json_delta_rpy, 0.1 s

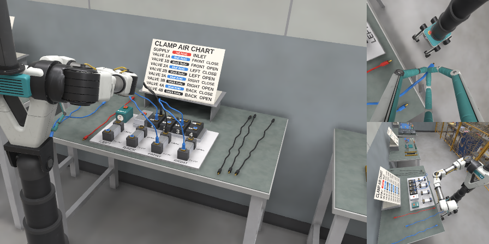R 371 127 948, -25 -4 -97, -43 90 8, 0, tips 0 -6 201, 4 2 198, -6 6 201. Base. Camera -934 -678 1803, 86 14 -48, 18 -98 5

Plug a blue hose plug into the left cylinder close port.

{"arm": {"position": {"x": -2.6, "y": 0.7, "z": 21.3}, "rotation": {"roll": 0.7, "pitch": -1.6, "yaw": 3.0}, "grip": 0.08}}
